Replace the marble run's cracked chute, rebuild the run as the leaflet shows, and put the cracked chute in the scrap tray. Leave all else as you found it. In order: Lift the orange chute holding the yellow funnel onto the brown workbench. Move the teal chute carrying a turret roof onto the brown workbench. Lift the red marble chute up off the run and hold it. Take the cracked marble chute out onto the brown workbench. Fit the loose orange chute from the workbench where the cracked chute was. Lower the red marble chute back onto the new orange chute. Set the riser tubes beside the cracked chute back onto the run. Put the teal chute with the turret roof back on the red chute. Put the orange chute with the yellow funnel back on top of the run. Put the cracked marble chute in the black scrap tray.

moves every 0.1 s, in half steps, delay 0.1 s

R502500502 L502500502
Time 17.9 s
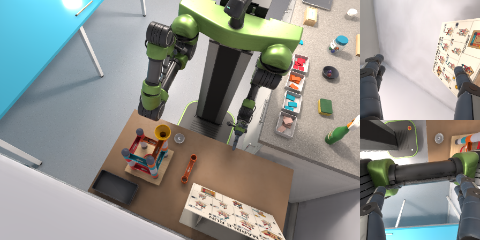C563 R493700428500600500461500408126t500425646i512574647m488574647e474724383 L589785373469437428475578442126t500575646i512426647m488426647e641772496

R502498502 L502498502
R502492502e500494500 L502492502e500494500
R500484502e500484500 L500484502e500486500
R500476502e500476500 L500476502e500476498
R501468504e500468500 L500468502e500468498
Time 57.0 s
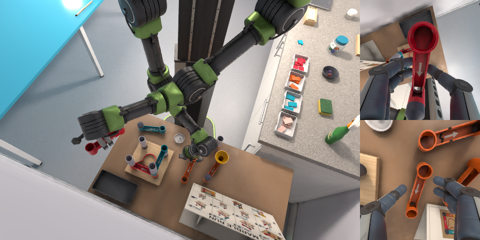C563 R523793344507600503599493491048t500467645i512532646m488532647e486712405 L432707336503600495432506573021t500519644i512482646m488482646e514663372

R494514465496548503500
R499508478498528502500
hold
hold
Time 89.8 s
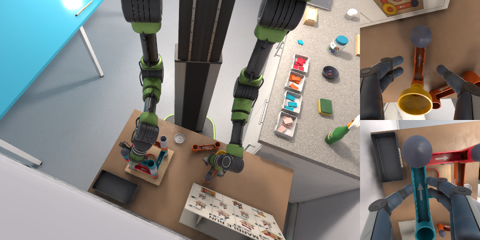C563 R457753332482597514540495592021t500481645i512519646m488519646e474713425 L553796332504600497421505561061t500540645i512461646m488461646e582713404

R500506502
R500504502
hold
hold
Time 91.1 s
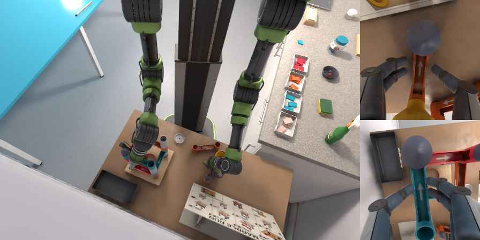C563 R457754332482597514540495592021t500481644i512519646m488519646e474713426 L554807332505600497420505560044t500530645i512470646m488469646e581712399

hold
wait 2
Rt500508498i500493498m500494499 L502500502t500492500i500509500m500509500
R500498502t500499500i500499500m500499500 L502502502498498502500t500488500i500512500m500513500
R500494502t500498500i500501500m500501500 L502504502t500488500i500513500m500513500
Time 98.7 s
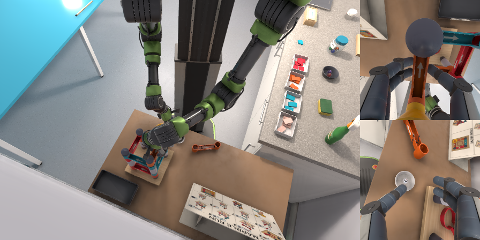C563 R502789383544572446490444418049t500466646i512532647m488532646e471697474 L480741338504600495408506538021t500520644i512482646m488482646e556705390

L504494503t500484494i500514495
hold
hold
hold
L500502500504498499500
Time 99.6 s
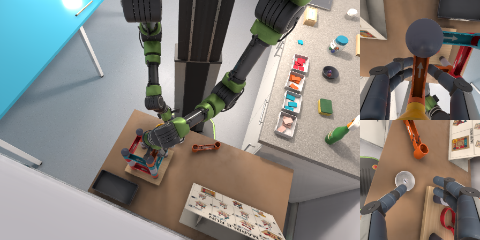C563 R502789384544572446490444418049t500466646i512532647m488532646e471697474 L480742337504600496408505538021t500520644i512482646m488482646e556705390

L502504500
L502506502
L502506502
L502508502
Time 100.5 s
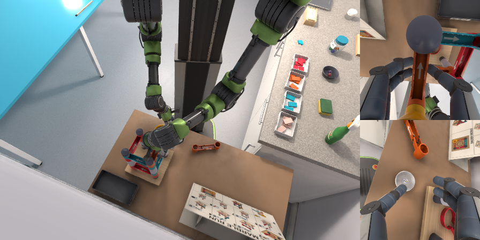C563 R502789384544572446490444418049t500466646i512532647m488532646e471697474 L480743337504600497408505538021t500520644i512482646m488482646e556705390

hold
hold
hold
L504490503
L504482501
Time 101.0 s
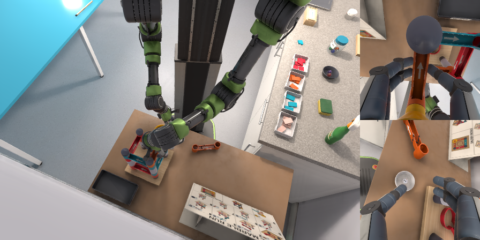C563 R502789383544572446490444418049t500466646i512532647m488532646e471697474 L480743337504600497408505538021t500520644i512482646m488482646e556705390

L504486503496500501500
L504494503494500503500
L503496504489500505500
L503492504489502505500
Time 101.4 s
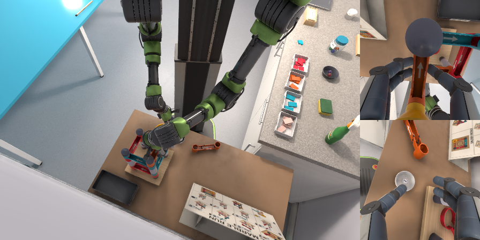C563 R502789383544572446490444418049t500466646i512532647m488532646e471697474 L480741337503600495408505538021t500520644i512482646m488482646e556705390

hold
L504494503
hold
hold
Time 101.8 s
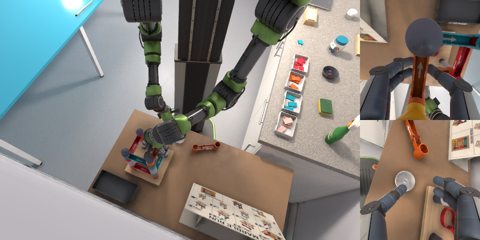C563 R502789384544572446490444418049t500466646i512532647m488532646e471697474 L480741337501600491408505539021t500520644i512482646m488482646e557706392

hold
L500500500504498499500
L500504500509498495500
L498506500511498493500
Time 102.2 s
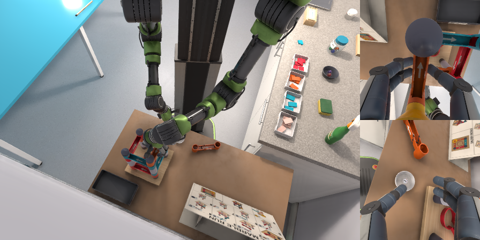C563 R502789384544572446490444418049t500466646i512532647m488532646e471697474 L480741337502600492408505538021t500520644i512482646m488482646e557706392

L500506500509498495500
L500506502
L502504502
L501506504
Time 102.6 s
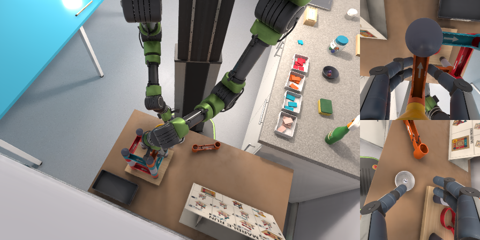C563 R502789383544572446490444418049t500466646i512532647m488532646e471697474 L480742337504600496408505538021t500520644i512482646m488482646e555705390

L503506504
L503508504
L504508503
L502508502
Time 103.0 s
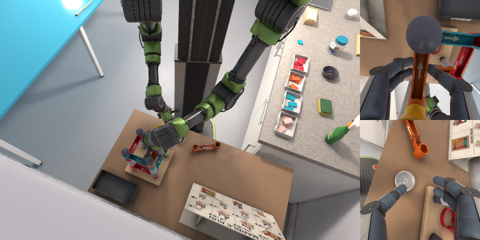C563 R502789384544572446490444418049t500466646i512532647m488532646e471697474 L480743337504600496408505538021t500520644i512482646m488482646e556705390

L502498502
hold
hold
hold
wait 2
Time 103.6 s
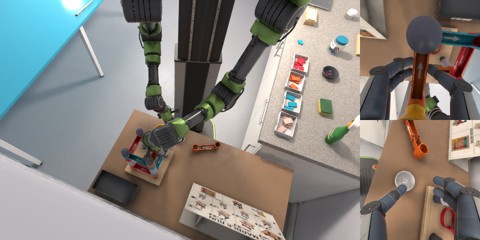C563 R502789383544572446490444418049t500466646i512532647m488532646e471697474 L480743337504600497408505538021t500520644i512482646m488482646e556705390

L502494502
L502488502
L503484504498500502500
L503484506494500503500
L505488511492500503500
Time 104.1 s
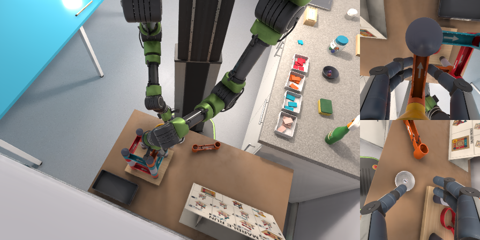C563 R502789384544572446490444418049t500466646i512532647m488532646e471697474 L480742337504600496408505538021t500520644i512482646m488482646e555705390

L505490511492500503500
hold
hold
hold
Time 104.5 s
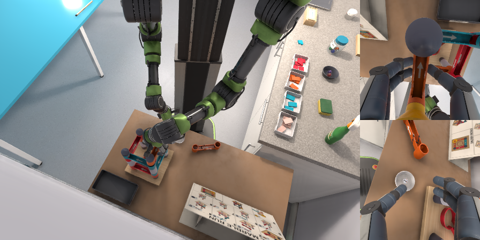C563 R502789384544572446490444418049t500466646i512532647m488532646e471697474 L480740339503600492407505537021t500520644i512482646m488482646e557706392

hold
hold
hold
L502500502500500502500
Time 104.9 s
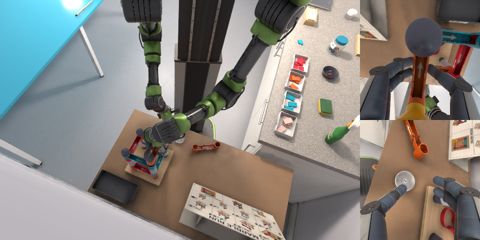C563 R502789383544572446490444418049t500466646i512532647m488532646e471697474 L480740339503600492407505537021t500520644i512482646m488482646e557706392

L504502503
L504504501498500502500
L504506501
L504506501
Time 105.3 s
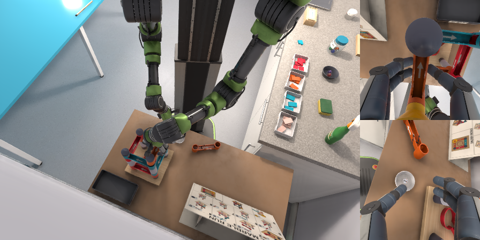C563 R502789384544572446490444418049t500466646i512532647m488532646e471697474 L480741339502600491407505537021t500520644i512482646m488482646e558706393

L504506503
L502506502
L502504500
L500504498
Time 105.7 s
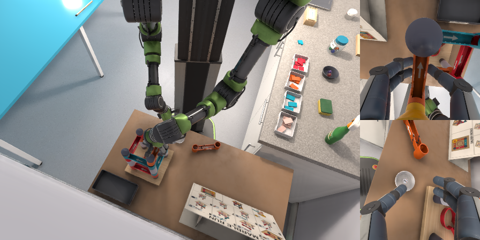C563 R502789384544572446490444418049t500466646i512532647m488532646e471697474 L480742339502600491407505537021t500520644i512482646m488482646e558707393

L500502498502502500500
L500504498
L502504500504502499500t500485495i500515494
L502506500506500497500
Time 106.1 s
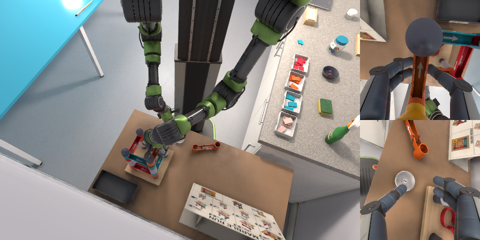C563 R502789384544572446490444418049t500466646i512532647m488532646e471697474 L480743338502600492408505538021t500520644i512482646m488482646e558706393

L502506500506500497500
L500506498
L502506500504500499500
L502504500m500513496
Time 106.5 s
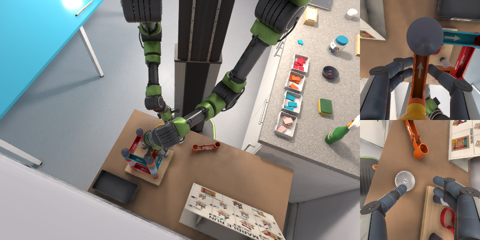C563 R502789384544572446490444418049t500466646i512532647m488532646e471697474 L480744338503600495408505538021t500520644i512482646m488482646e557706391

hold
L502498502
hold
hold
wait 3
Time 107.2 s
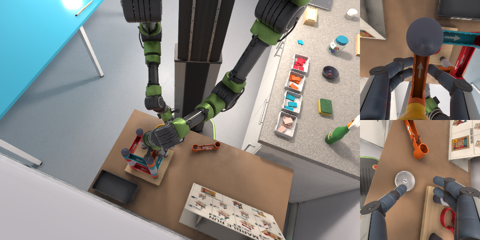C563 R502789383544572446490444418049t500466646i512532647m488532646e471697474 L480744338504600496408505538021t500520644i512482646m488482646e556705391

L504498503498500502500t500488496i500511496m500510497
L504496503t500495499i500504499m500504499
L504494501t500501500i500499500m500499500
L502488500t500502500i500498500m500498500
L502472502t500503500i500497500m500497500
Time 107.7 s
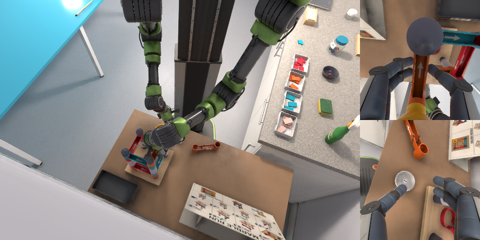C563 R502789384544572446490444418049t500466646i512532647m488532646e471697474 L480744338503600495408505538024t500522645i512481646m488481646e557706391

R504500501 L500454502500498502500t500504500i500496500m500496500
R517502494505500507500 L496434501499492508500t500511500i500488500m500488500
R532504488510500513500 L490424501498486514500i500488500m500488500
R551506480515500522500 L480412495499478520500t500508500
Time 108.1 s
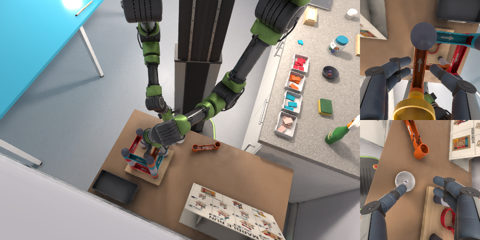C563 R503789383543573447491445417049t500466646i512532647m488532646e469697473 L480736338501600495407502536039t500529645i512473646m488473647e556705391

R568508477520500529500 L467402488498472528500
R585508471524500533500 L456388480500466534500i500498500m500498500
R601510465531500540500 L447374475502462534500
R616512461534500547500 L439364470502462531500
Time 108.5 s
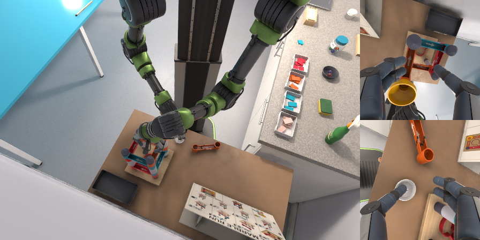C563 R514791379530585456499455411049t500466646i512532647m488532646e451703456 L473719335486599493403487520051t500535645i512467646m488467647e555705389

R629514456538500551500 L435358471504468515500
R631514457537500553500 L431356473506474499500
R623512457536500549500 L425354474509482479500
R608508462533500545500 L420356476509488465500
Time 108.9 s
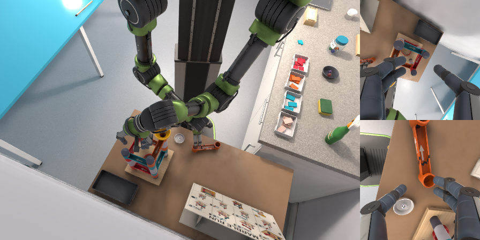C563 R534795372503597475510475404049t500466646i512532647m488532646e467713427 L462696330480598492402480502051t500535645i512466646m488466647e545697382

R589506469528500536500 L424366478507492463500
R570504477522500529500 L431378485506494467500
R544502488516500518500 L445400491503496478500
L458422495502498488500
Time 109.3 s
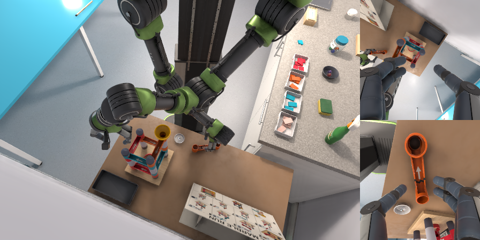C563 R548796367482598490513492401049t500466646i512532647m488532646e494710406 L450674325501600497400501496051t500535645i512466646m488466647e523674370

L476452499
R504500503
L500492502498500500500
hold
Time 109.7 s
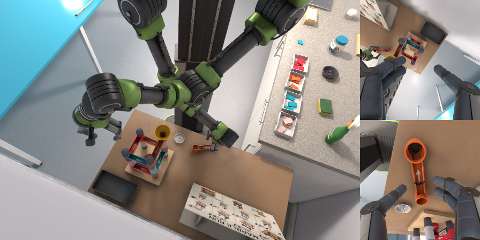C563 R549796367480598492513495401049t500466646i512532647m488532646e499708402 L445666325504600498400504496051t500535645i512466646m488466647e516662368

hold
hold
R502524502 L502498502
R501550504498498500500
R501564504
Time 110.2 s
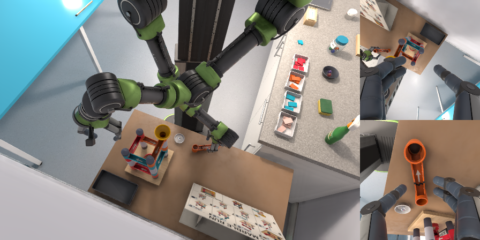C563 R550797367480598492513495401049t500466646i512532647m488532646e500708402 L445666325505600497400504496051t500535645i512466646m488466647e516662368

R501558504
R502536502
hold
R502504502500500498500
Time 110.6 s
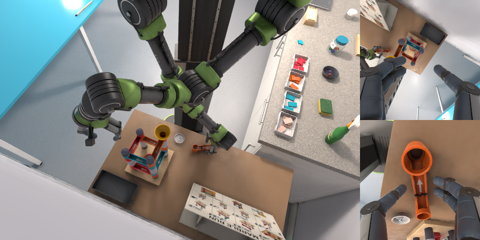C563 R550807367480598492514494401049t500466646i512532647m488532646e504706398 L445666324505600497400504496051t500535645i512466646m488466647e516662368

hold
R500500502
hold
Rt500509500i500492500m500492500 L501488492
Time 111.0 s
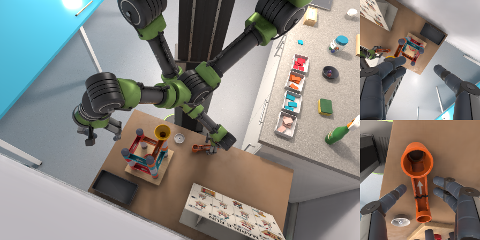C563 R550808367481598492514494401049t500466646i512532647m488532646e504706398 L445666325504600497400504496051t500535645i512466646m488466647e516662368

R502502500t500512500i500488500m500489500 L499468474
R502504500t500513500i500488500m500489500 L500444454
R504506501t500504499i500497500m500498500 L500426439
R502504502t500513495i500490497m500490497 L500422437
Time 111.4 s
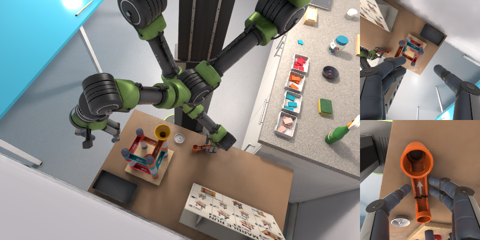C563 R550808367481598492514494401029t500477646i512523647m488523646e505705398 L445662321505600497400504496051t500535645i512466646m488466647e515657365

R502502502t500503499i500498499m500499500 L501428444
Rt500510498i500492498m500493499 L503446462
R501498504t500518493i500485495m500487496 L503468480
R500488502500504502500t500524489i500480493m500482493
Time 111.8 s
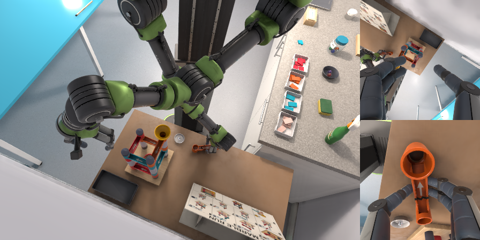C563 R550809367481598492514495401023t500481645i512520646m488521646e505705397 L445651311505600497400505496051t500535645i512466646m488466647e514643359

R500474500500512500500t500521491i500482494m500483494 L502494502
R495456493498530500500t500518492i500483494m500484494
R490438485497548496500t500517493i500484495m500485495
R481420473497564494500t500516493m500486495
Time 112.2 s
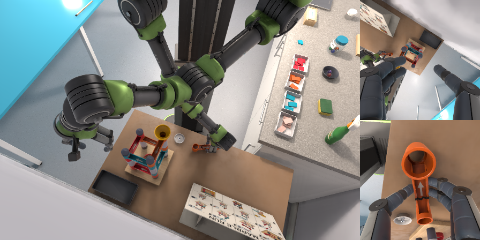C563 R550805367480598493508494400021t500482644i512520646m488520646e503707399 L445649310504600497400504496051t500535645i512466646m488466647e514641358

R474406466497572492500t500516494i500485495
R467396461497574492500m500487496
R461390461497576490500t500515494
R455384460499576490500i500486495
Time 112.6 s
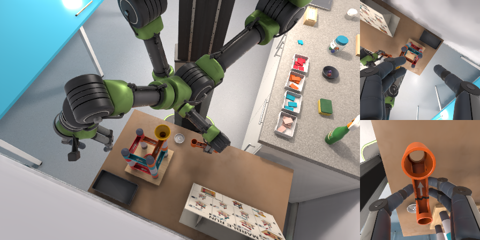C563 R546791362483598498469493405021t500482644i512520646m488520646e491711404 L445649310504600497400504496051t500535645i512466646m488466647e514641358

R451378459500576488500
R445374457500576488500t500514495
R439370456500576488500m500488496
R433368455502576486500
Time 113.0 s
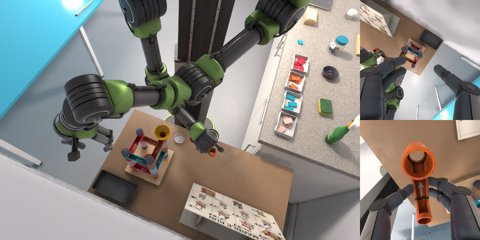C563 R538771354491599504431497428021t500482644i512520646m488520646e481713410 L445649310504600497400504496051t500535645i512466646m488466647e514642358

R431366457504576486500
R427366458504576486500
R423366458504576486500i500487496
R414370461504576484500
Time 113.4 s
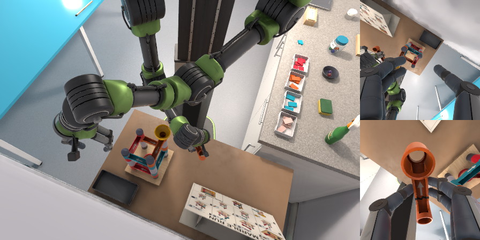C563 R527748347502600508407505464021t500482645i512520646m488520646e477713414 L445649310504600497400504496051t500535645i512466646m488466647e514642358

R406376462506576485500
R396382460506576485500
R388386459506576487500t500513495
R378392458508576487500
